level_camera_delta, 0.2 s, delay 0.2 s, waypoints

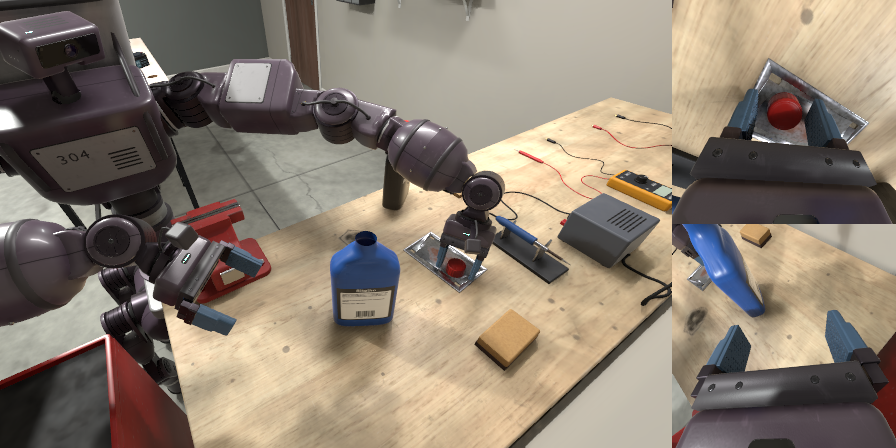R -156 391 291, 85 50 -15, -18 0 -98, 94. L 247 541 466, -18 94 -29, -86 0 52, 59. Camera 563, -2 66 75, 100 3 0

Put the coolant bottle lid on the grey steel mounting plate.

R500500500500500500500 L499497500500500500501
